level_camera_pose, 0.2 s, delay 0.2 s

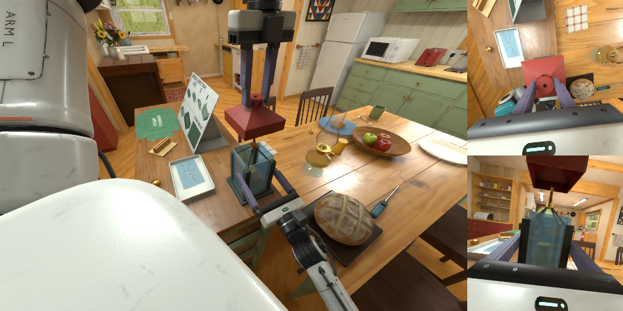R 75 390 360, -43 -17 89, 90 0 44, 112. L 56 155 398, 0 100 0, 90 0 44, 46. Base. Head 45 41. Camera 501, 0 66 75, 100 0 0
R519598340457483589590500544112 L514539349500600500590500544046 B500500500 E500500

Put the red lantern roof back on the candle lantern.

R519598340457483589590500544105 L515539347500600500590500544036
